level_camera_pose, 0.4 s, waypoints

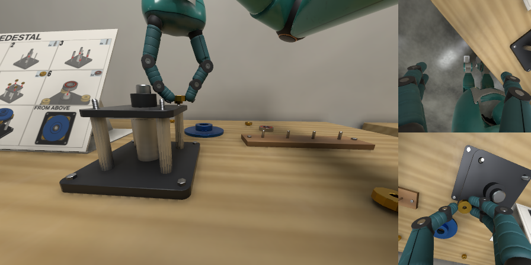R -35 -9 231, 0 100 0, -96 0 -29, 19, tips 0 -20 146, 12 15 148, -12 17 147. L -264 -76 -13, 0 100 0, 76 0 65, 126, tips 0 75 145, 12 -74 147, -12 -74 147. Base. Camera 103, 0 26 97, 100 0 0
R491498308500600500404500471019t500500500i500500500m500500500 L434481247500600500576500565126t500500500i500500500m500500500 B500500500

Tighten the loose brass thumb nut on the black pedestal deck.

R492498308500600500404500473002t500514495i500494496m500492497
